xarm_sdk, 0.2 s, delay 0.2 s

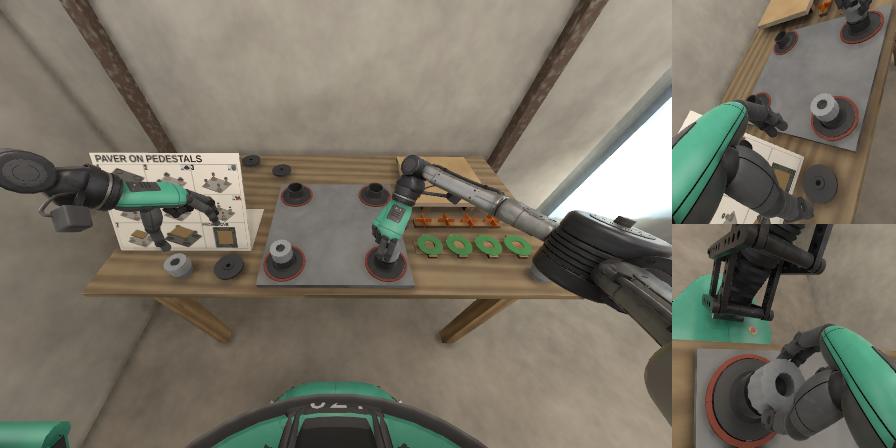R 467 -149 77, 0 0 -100, -83 56 0, 50, tips 14 13 124, 23 78 125, 6 78 125, -10 41 58, -21 41 53. L 400 298 232, 0 0 -100, -71 70 0, 84, tips 15 2 124, 23 -96 126, 6 -96 125, -10 -40 66, -21 -39 59. Base. Head 0 45. Camera 107 0 586, 66 0 -75, 0 -100 0
right.set_servo_cartesian([466.6, -149.0, 77.4, -179.9, 0.0, -124.2])
right.set_gripper_position(443)
right.move_thumb(14.3, 13.2, 124.4)
right.move_index(23.5, 78.3, 125.4)
right.move_middle(6.0, 78.1, 125.0)
right.move_ring(-9.7, 41.1, 58.4)
right.move_little(-21.1, 40.7, 52.8)
left.set_servo_cartesian([400.3, 298.3, 231.6, -179.7, -0.1, -134.6])
left.set_gripper_position(740)
left.move_thumb(15.3, 2.4, 124.5)
left.move_index(23.4, -96.0, 125.5)
left.move_middle(6.0, -96.4, 125.1)
left.move_ring(-9.8, -39.8, 66.0)
left.move_little(-21.2, -39.0, 59.2)
base.move(0.0, 0.0, 0.0)
head.move(-0.1, 45.0)

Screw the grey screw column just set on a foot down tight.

right.set_servo_cartesian([466.7, -149.1, 75.0, -179.9, -0.1, -142.1])
right.set_gripper_position(312)
right.move_thumb(18.3, 47.1, 116.4)
right.move_index(21.7, 60.6, 122.2)
right.move_middle(6.0, 60.4, 120.1)
right.move_ring(-9.7, 41.9, 56.7)
right.move_little(-21.2, 41.3, 51.4)
left.set_servo_cartesian([400.6, 298.0, 231.7, -179.8, -0.1, -134.6])
left.set_gripper_position(744)
left.move_thumb(15.4, 2.8, 124.4)
left.move_index(23.3, -95.9, 125.5)
left.move_middle(6.1, -96.6, 125.1)
left.move_ring(-9.8, -39.8, 66.1)
left.move_little(-21.0, -39.0, 59.3)
base.move(0.0, -0.1, 0.0)
